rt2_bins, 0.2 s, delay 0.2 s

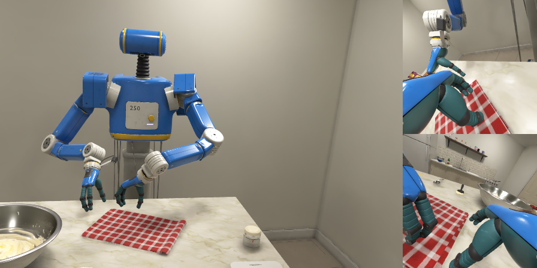R 478 -189 57, 26 28 -92, 89 -45 11, 96, tips 15 -9 124, 21 102 125, 4 103 125. L 488 -56 55, -1 0 -100, 44 90 0, 52, tips 15 -15 124, 21 -81 126, 4 -83 125. Base. Camera 1777 -112 672, -94 24 -23, 22 97 8

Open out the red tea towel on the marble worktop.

0 129 130 125 128 128 128 0 128 128 128 128 128 128 128 128 128 127 127 126 128 128 128 111 128 128 128 128 128 128 128 128 128 128 128 128
